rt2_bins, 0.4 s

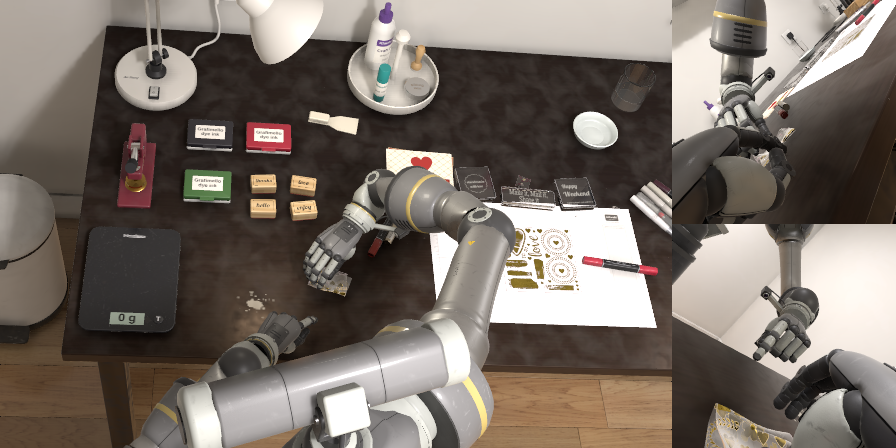R 503 -387 783, -5 51 -86, -8 86 51, 32, tips 12 18 104, 17 62 105, 3 62 105, -10 62 102, -23 64 92. L 456 -254 773, 6 -37 -93, -16 91 -38, 0, tips 27 -65 80, 25 -92 102, 5 -33 54, -8 -32 50, -18 -32 46. Camera -20 426 2360, 31 -48 -82, -72 -68 12

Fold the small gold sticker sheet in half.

0 125 131 126 93 123 163 88 128 126 128 128 129 128 128 128 128 128 130 129 128 130 129 128 128 128 128 128 128 255 128 128 128 128 128 128 128 128 128 128 128 128 128 128 128
